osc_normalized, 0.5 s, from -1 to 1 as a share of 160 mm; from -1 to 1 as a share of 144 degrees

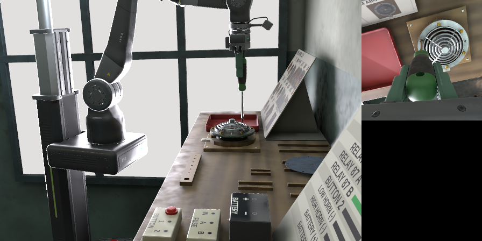R 578 9 223, 1 0 -100, 7 -100 0, 31. Base. Camera 893 -1253 378, -38 90 -23, 93 38 -4

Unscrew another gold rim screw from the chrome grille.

[0.019, -0.016, 0.001, 0.001, -0.002, 0.410, 0.61, 0.000, 0.000, 0.000]
